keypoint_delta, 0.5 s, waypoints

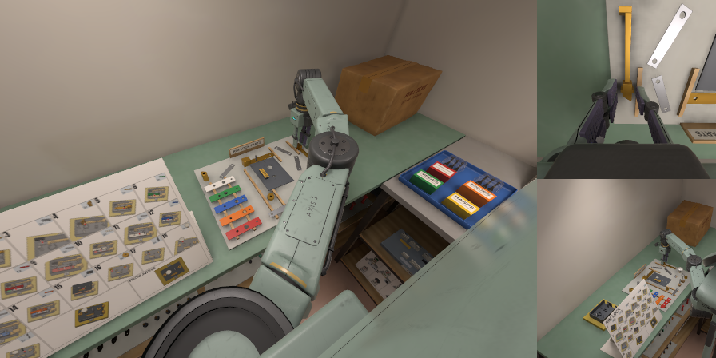R 130 500 663, 0 100 0, -86 0 -51, 31. Base. Head -30 48. Camera 544, 0 74 67, 100 0 0

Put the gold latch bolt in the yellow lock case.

R500503500504499502497500498 B500500500
